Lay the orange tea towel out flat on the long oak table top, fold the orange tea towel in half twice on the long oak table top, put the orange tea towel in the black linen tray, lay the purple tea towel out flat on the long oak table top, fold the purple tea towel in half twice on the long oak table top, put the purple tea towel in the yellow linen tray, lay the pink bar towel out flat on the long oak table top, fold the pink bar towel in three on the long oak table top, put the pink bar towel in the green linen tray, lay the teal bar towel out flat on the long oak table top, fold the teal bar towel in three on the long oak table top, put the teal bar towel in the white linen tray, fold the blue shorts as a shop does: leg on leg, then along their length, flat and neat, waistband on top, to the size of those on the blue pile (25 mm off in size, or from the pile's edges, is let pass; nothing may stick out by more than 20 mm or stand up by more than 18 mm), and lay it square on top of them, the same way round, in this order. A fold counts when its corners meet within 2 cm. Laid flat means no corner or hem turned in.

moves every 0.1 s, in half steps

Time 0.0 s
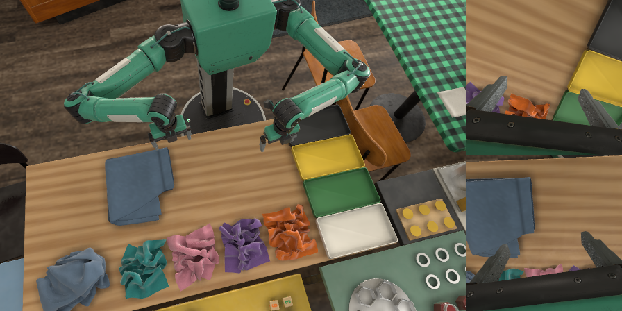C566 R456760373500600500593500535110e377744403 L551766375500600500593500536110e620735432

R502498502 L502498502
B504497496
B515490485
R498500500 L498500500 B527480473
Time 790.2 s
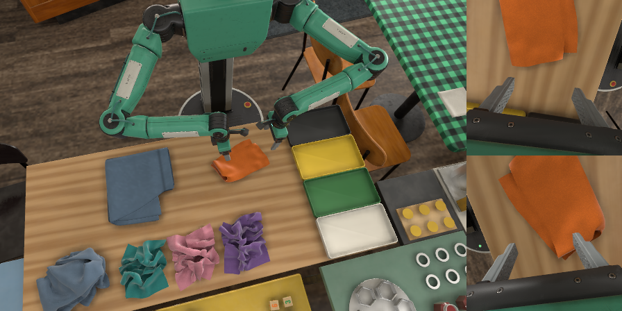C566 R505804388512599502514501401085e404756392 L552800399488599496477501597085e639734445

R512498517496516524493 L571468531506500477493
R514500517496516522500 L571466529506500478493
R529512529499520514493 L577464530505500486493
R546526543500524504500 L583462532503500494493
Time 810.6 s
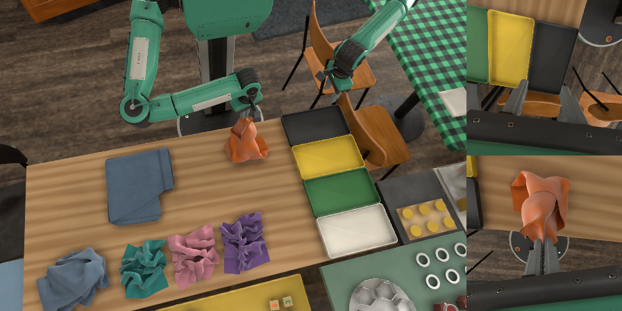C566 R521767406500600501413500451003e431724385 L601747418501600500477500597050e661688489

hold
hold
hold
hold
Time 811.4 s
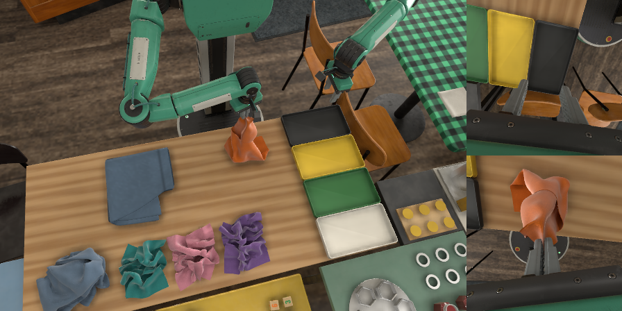C566 R521767406500600501413500451003e431724385 L601747418501600500477500597050e661688489

hold
hold
R491472493498486498500 L488496497496500516510
R483446486499474494500 L480494494493500529500
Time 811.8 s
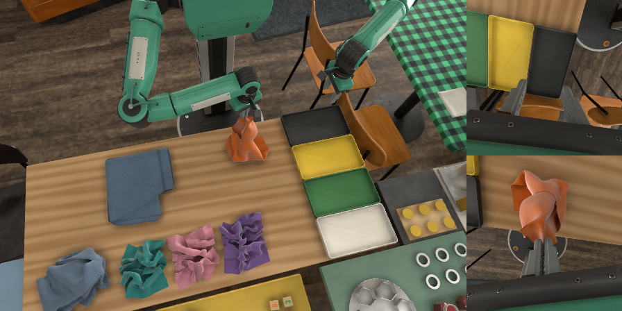C566 R520764404501600500416501445003e431723385 L599747417493600498477500597060e661688490

R479432484499470492500 L477494494493500533500
R479434484499470492500 L475492493493500533500
R479432484499470492500 L475492493490500535500
R481434486501470492500 L477492492490500535500
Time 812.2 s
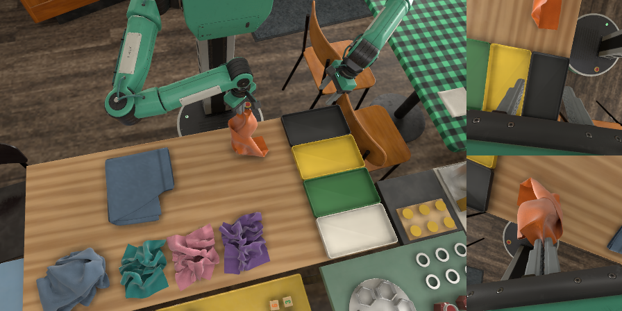C566 R516749401507600500431505428003e424715383 L595746415468595493477500597060e662691497

R481436488501470492500 L477492494490500535500
R481440486499470492500 L477490494493500533500
R479440486499470492500 L477490494493500533500
R479436486499470492500 L475488491490500535500
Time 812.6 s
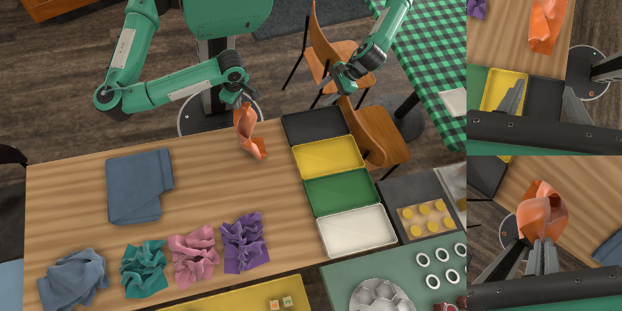C566 R513736398513599502449508414003e418708383 L590744413445583488477499597060e662693503

R477436488499470494500 L475488491490500535500
R475436487499470494500 L477490494491500533500
R479440490499470492500 L467494493493500533500
R483444490497472490500 L455498490493500533500
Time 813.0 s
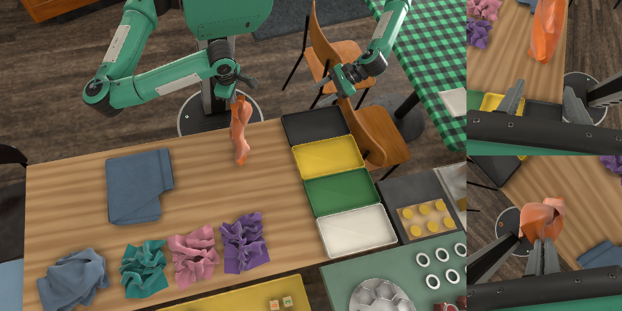C566 R509723395518598504470510405003e413702384 L584743411426565483477499597060e662695505

R485446490495474491500 L451500487493500533500e498512480
R485446490495474491500 L451500485491500531500
R485446488495474491500 L453498487491498531500
R485448488495474491500e480472504 L453498489493500533500
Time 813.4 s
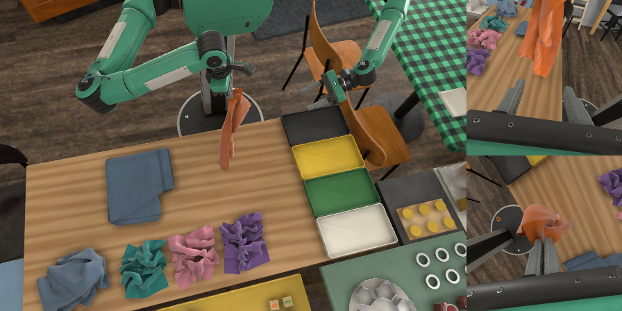C566 R506712392523597505489507401003e409698384 L574743408413545480477500597060e662699502

R485446488495474491500e477458506 L453498487493500533500
R483444488495474489500 L453498485491500533500
R485444490495474489500 L455496486491498531500
R487446493495474491500 L457496488493498531500
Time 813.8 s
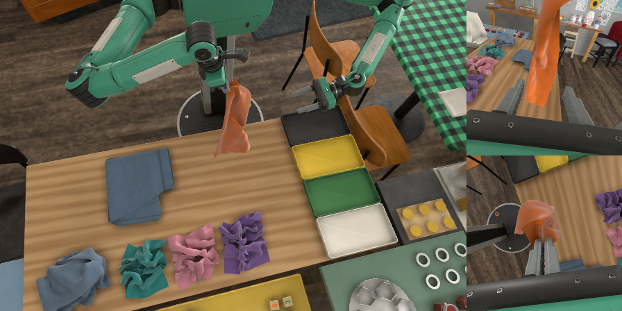C566 R503700390529595506509503400003e405692386 L565743405405522477477500597060e661707497

R487446493495474491500 L459498488493500533500
R487450493497476492500 L463498488493500531500
R488468495499484494500 L477498492494500520500e490530479
R494488499498494498500 L490498497
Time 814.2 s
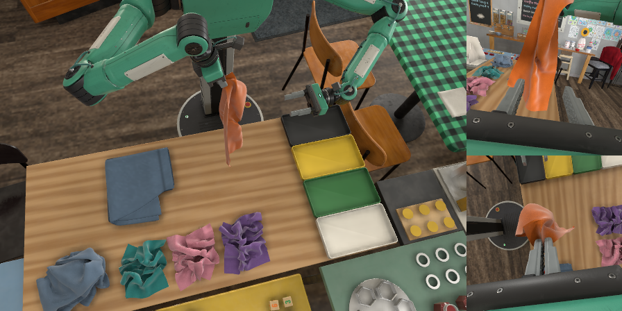C566 R501692388533594508524500403003e404689386 L559743402403503477477500597060e658716492

R498498504
hold
hold
hold
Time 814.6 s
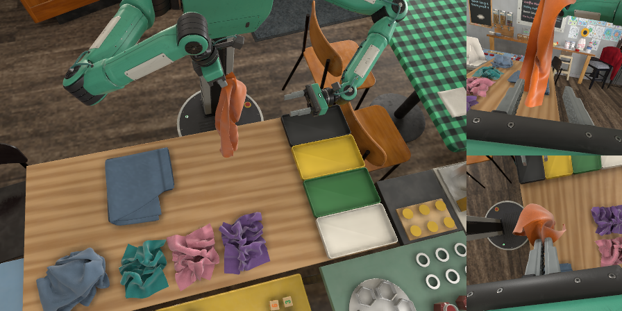C566 R501692388533594508523500403003e404689386 L559743402403503477477500597060e658716492

hold
hold
hold
hold
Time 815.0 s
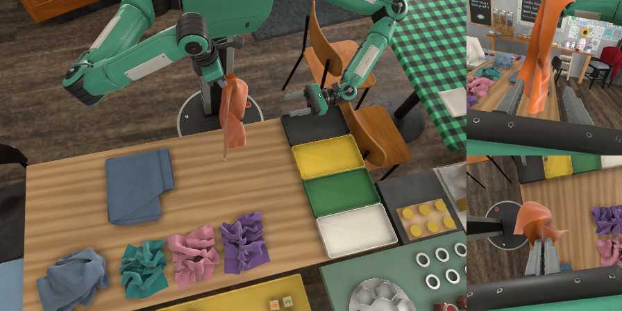C566 R501692388533594508523500403003e404689386 L559743402403503477477500597060e658716492

hold
hold
hold
hold
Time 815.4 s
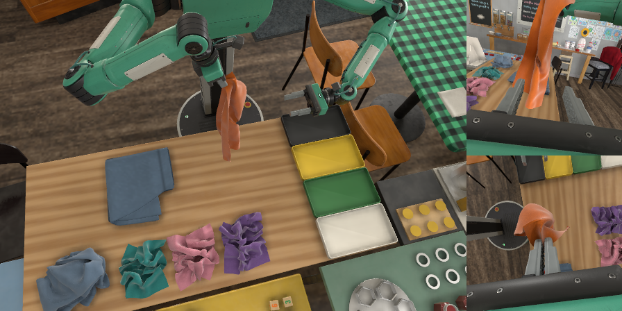C566 R501692388533594508523500403003e404689386 L559743402403503477477500597060e658716492

hold
hold
L498498504
hold
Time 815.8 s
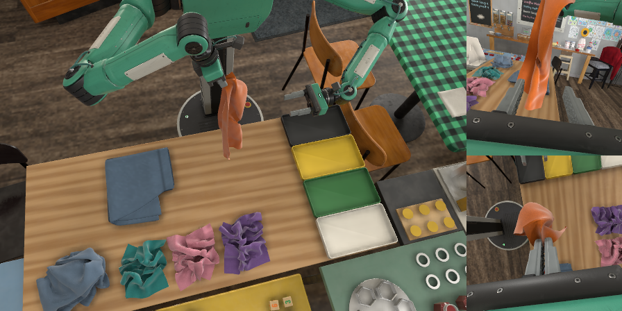C566 R501692388533594508523500403003e404689386 L559743402403503477477500597060e658716492

L498498504
hold
hold
hold
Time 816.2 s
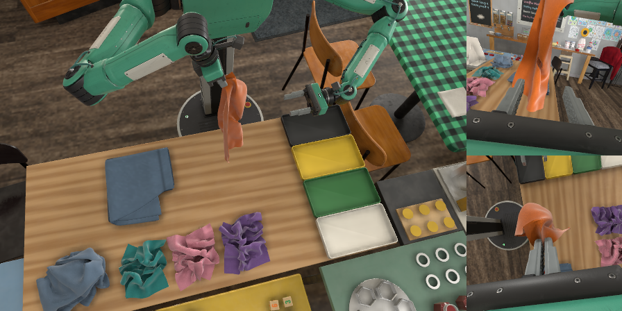C566 R501692388533594508523500403003e404689386 L559743403403503477477500597060e658715492

hold
hold
hold
hold
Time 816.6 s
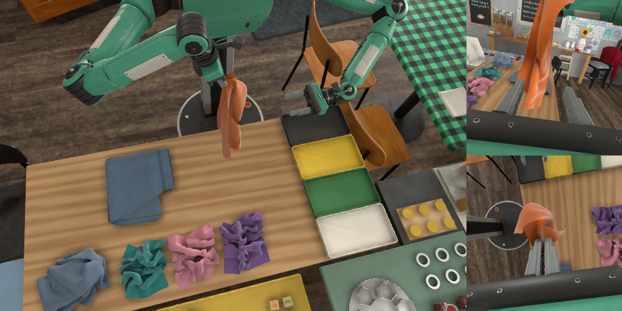C566 R501692388533594508523500403003e404689386 L559743403403503477477500597060e658715492

hold
hold
hold
hold
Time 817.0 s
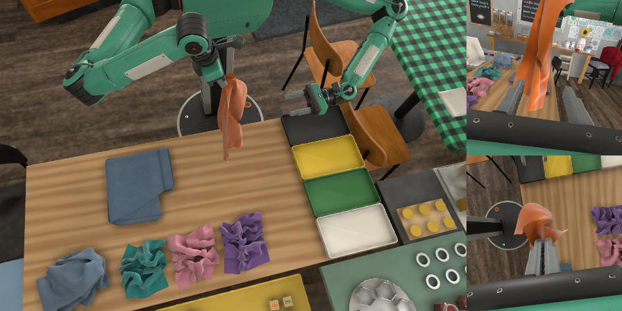C566 R501692388533594508523500403003e404689386 L559743403403503477477500597060e658715492

hold
hold
hold
hold
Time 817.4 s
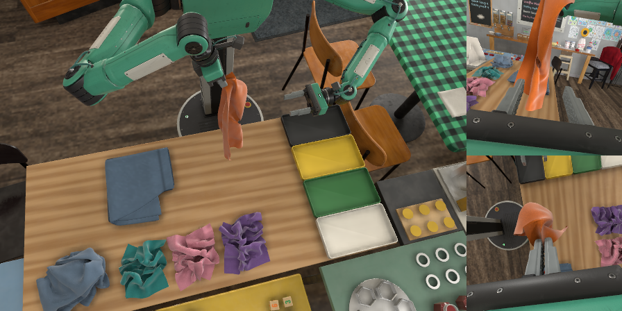C566 R501692388533594508523500403003e404689386 L559743403403503477477500597060e658715492

hold
hold
hold
hold
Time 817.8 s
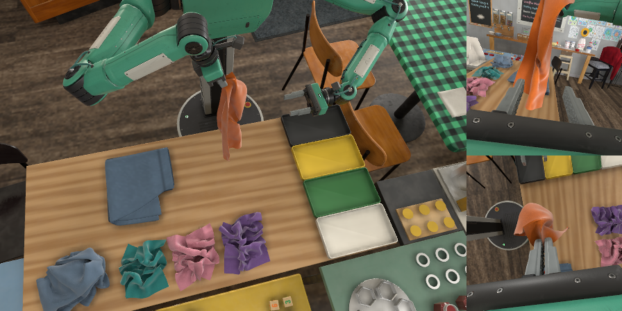C566 R501692388533594508523500403003e404689386 L559743403403503477477500597060e658715492

hold
hold
hold
hold
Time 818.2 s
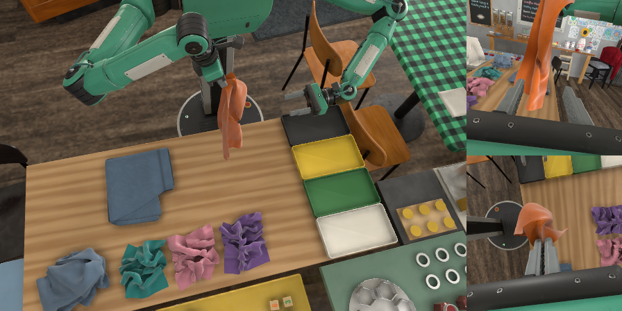C566 R501692388533594508523500403003e404689386 L559743403403503477477500597060e658715492

hold
hold
hold
R498496502498488500500e498482502 L496508502
R498494504498478502500e494470503 L494516499e497510492
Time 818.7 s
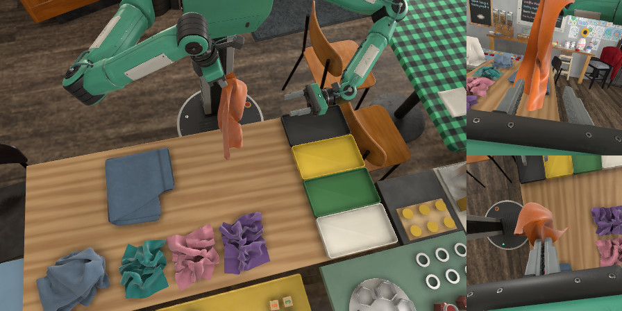C566 R501692388532594508527500404003e404688386 L558743402403503477477500597060e658715492

R498492504498474502500e502480500 L494520499
R498494504498474502500e510494497 L494520497
R500492504498474502500e506484499 L494516495
R498494504496472502500e504476500 L494520499
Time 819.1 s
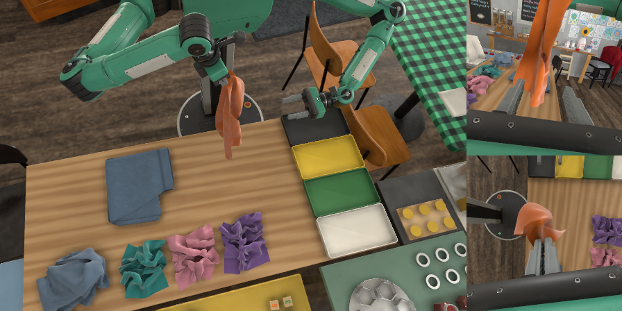C566 R501691388529595513545499410003e404684386 L558748401403503477477500597060e657718490

R498492504496472502500e504480500 L494518499
R498492504498474502500e506480501 L494518499
R498494502498474502500e506476501 L494518497
R498492502496474502500e508480499 L494516497
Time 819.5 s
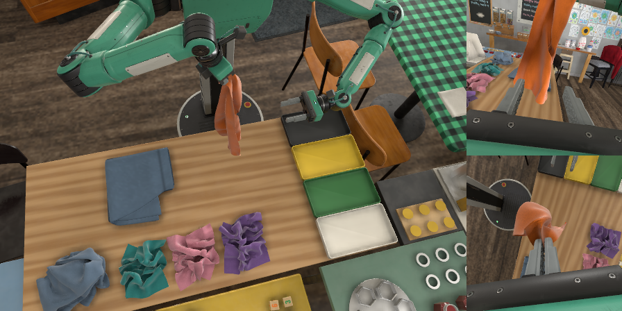C566 R501690388524596516562498421003e405678386 L557752401403503477477500597060e656721489

R498494504496474502500e515490495 L492518499
R498494504498474502500e514486497 L494520499
R498492502498474502500e508476501 L496518498
R498494504498474502500e510480501 L494518499
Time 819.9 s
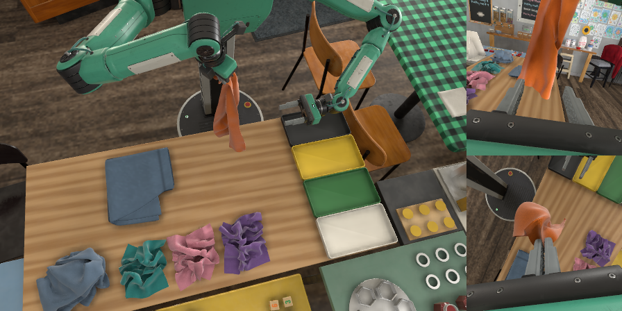C566 R501689389520596518576497435003e406675386 L556756400403503477477500597060e655723488

R498494504496472504500e510478501 L494516499
R498494502496472502500e508472503 L494518497
R498492502498474502500e506466505 L494518497
R498494502498474502500e505470507 L494520499
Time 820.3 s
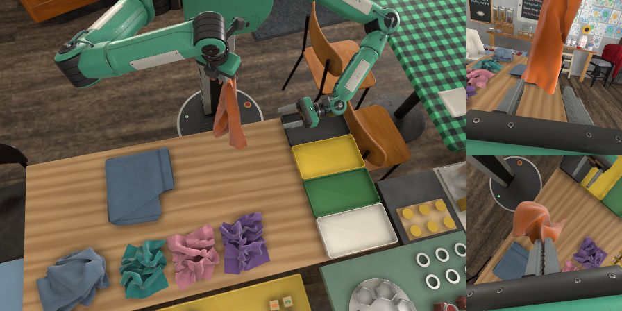C566 R501688389514597520587497452003e407668387 L555761399403503477477500597060e654725486

R498494502496474502500e510478503 L494520499
R498492502496474502500e510480501 L494518499
R498492502498474502500e510474503 L494516499
R498496504498474502500e512480503 L494518499
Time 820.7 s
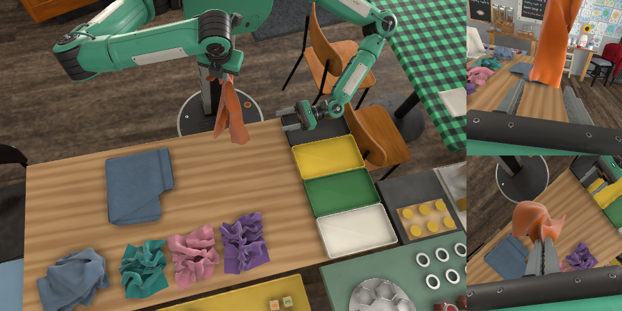C566 R501687389508598520595498470003e409663388 L554765399403503477477500597060e652728485

R498494504498474502500e512480503 L492518499
R498494502496472504500e512474505 L492518497
R496492500496472502500e509468509 L494518497
R496492500498474502500e507470509 L494518497
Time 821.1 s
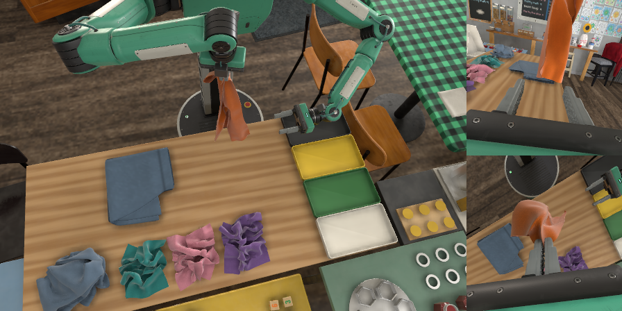C566 R501686388503598519599499490003e411657390 L553769398403503477477500597060e651730484

R496492502498474502500e512478505 L494516499
R498494502496476502500e512482503 L494516499
R498496502498484502500e508488503
hold
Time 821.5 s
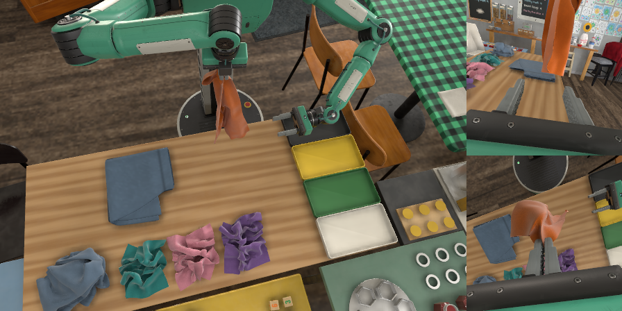C566 R501684388499599517600500506003e412653391 L552773397403503477477500597060e650732483

hold
L498498502
hold
hold
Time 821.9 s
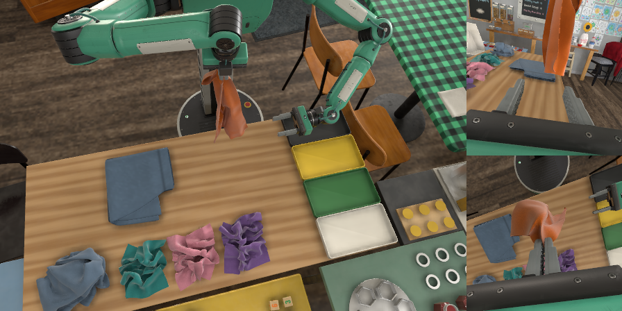C566 R501685388498599517600501507003e412653391 L552773398403503477477500597060e650732483

R498498502
hold
hold
hold
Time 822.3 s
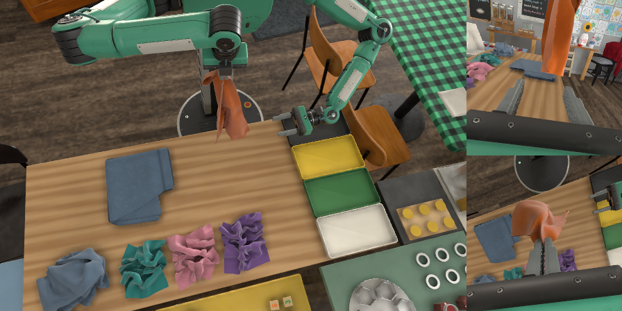C566 R501684388498599517600501506003e412653391 L552773398403503477477500597060e650732483

hold
hold
hold
hold
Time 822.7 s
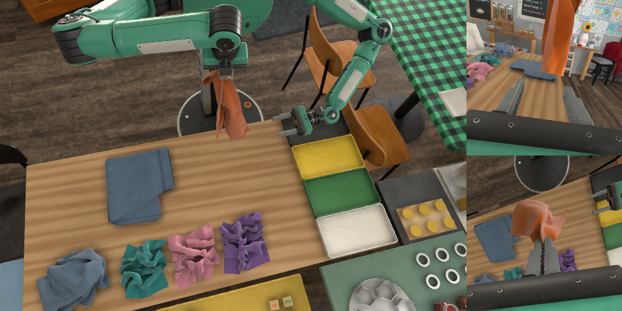C566 R501685388498598517600501506003e412653391 L552773398403503477477500597060e650732483

hold
hold
hold
hold
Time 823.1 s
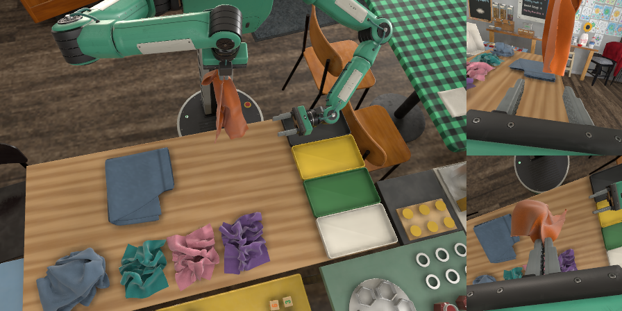C566 R501685388498598517600501506003e412653391 L552773398403503477477500597060e650732483

hold
hold
hold
hold
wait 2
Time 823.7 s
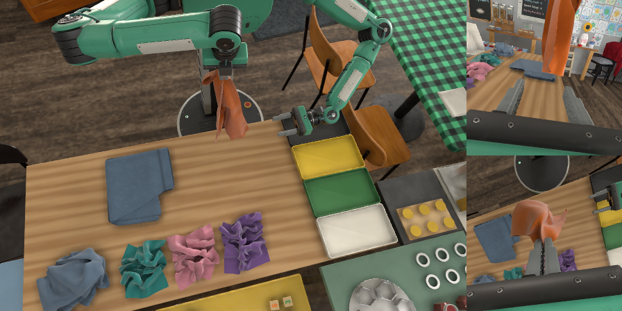C566 R501685388498599517600501506003e412653391 L552773398403503477477500597060e650732483

hold
hold
hold
hold
hold
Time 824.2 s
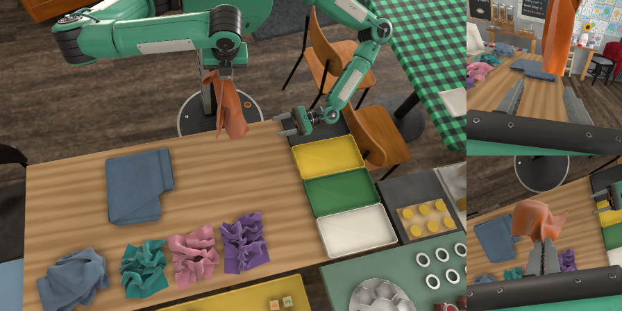C566 R501685388498599517600501506003e412653391 L552773398403503477477500597060e650732483

hold
hold
hold
hold
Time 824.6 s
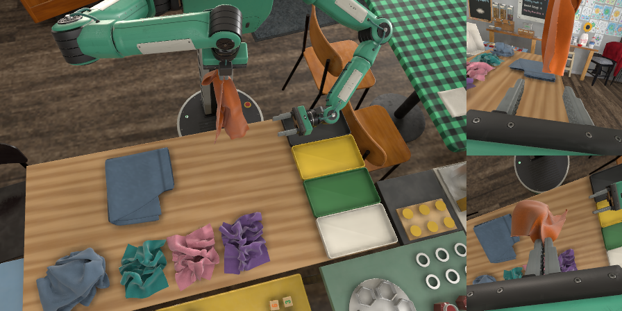C566 R501685388498599517600501506003e412653391 L552773398403503477477500597060e650732483

hold
hold
hold
L482502502495490508493
L467506505492482515500
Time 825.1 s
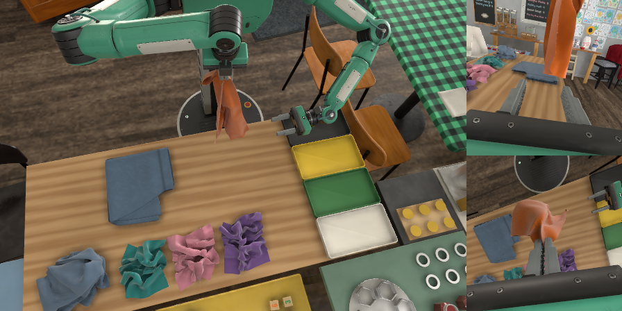C566 R501685388498598517600501506003e412653391 L550773398404499473473501596053e649734484

L461508510490478519492
L463508508490476519500
L465510509490476519500
L465508509490476519500
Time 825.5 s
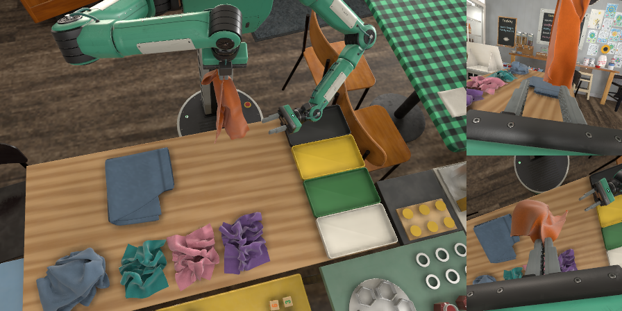C566 R501684388498599517600501506003e412653391 L543775399411483457456503590046e643748491

L465508507490476519500
L465510507490476519500
L465510507488478519500
L465508509490478519500e421576550
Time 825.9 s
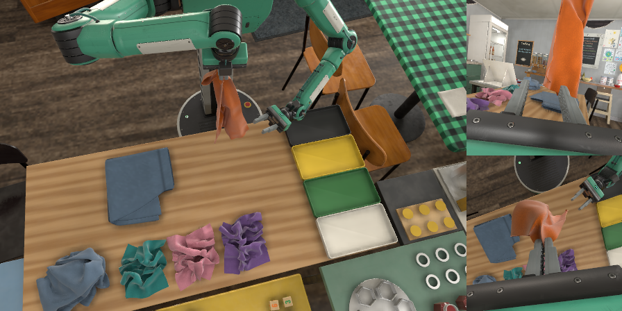C566 R501684388498598517600501506003e412653391 L535777400423468445442502581046e631763501

L467508509490476519500e408578559
L471508511490478517500e406568557
L481504508495486510500
L494500503498494504500
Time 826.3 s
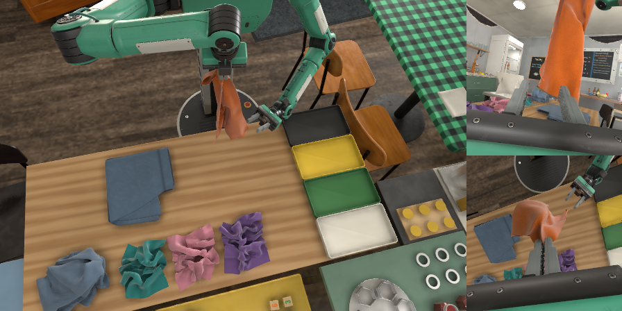C566 R501684388498599517600500506003e412653391 L530779402434458438432500573046e614776512

L500500500
hold
hold
hold
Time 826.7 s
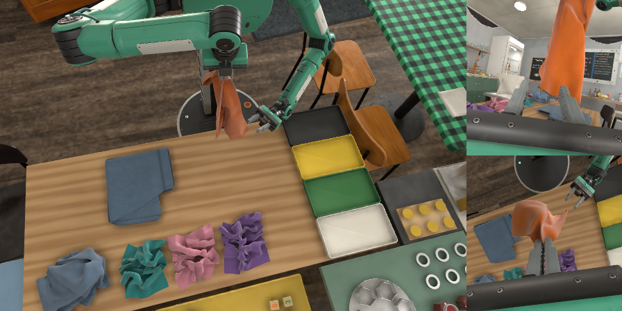C566 R501685388498598517600501506003e412653391 L531779401434457438431500573046e614777512

hold
hold
hold
hold
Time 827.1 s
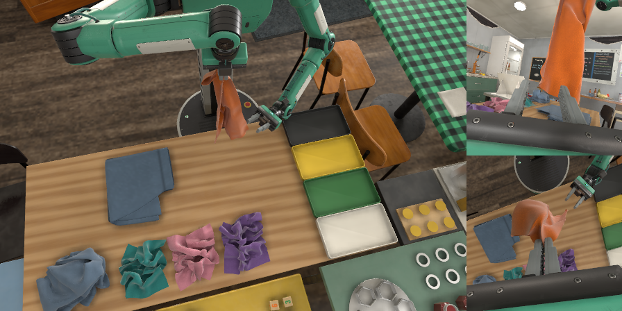C566 R501685388498599517600501506003e412653391 L530779402434458438431500573046e614777512

hold
hold
hold
hold
